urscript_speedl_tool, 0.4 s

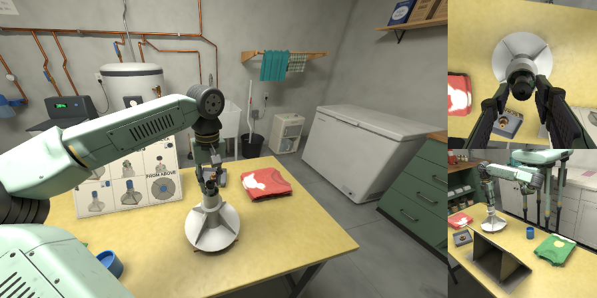R -43 328 348, 0 100 0, -94 0 -35, 39. Base. Camera 1364, 0 51 86, 100 0 0

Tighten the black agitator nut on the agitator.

speedl(in_tool([0.001, -0.002, 0.000, 0.00, 0.00, -2.07]), a=5)
rq_move(172)
set_base([0.000, 0.000, 0.000])
